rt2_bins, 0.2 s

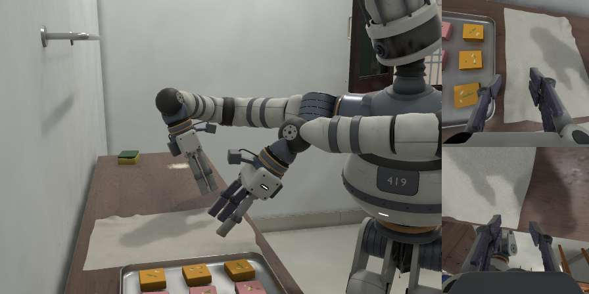R 229 -441 878, -19 31 -93, -65 -75 -12, 52. L 411 -265 879, 29 -56 -78, -73 -65 19, 52. Camera 1150 228 1238, -81 -54 -23, -55 83 -1

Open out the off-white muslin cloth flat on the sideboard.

0 127 128 128 128 128 128 145 128 127 128 128 128 128 145
